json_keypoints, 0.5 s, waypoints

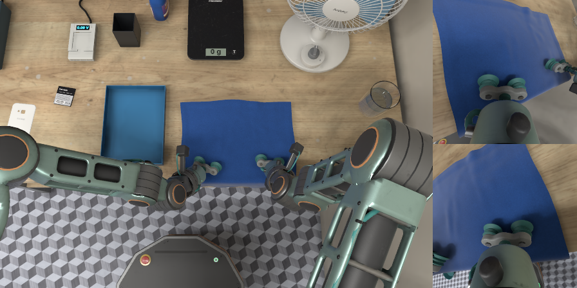R 489 -292 883, 55 13 -82, -6 -98 -20, 40. L 475 -133 892, 50 -50 -70, -46 -84 27, 40. Camera 305 -145 1809, 24 -1 -97, 0 -100 1
{"right": {"points": [422.9, -307.7, 982.1, 490.8, -262.7, 889.0, 487.1, -321.4, 877.2]}, "left": {"points": [414.7, -73.3, 976.7, 461.3, -158.7, 900.3, 489.2, -108.0, 884.2]}}

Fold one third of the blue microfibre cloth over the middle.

{"right": {"points": [422.3, -308.8, 978.9, 490.2, -263.3, 886.0, 486.5, -321.9, 873.9]}, "left": {"points": [414.5, -72.7, 974.4, 461.1, -158.2, 898.1, 488.8, -107.5, 881.9]}}
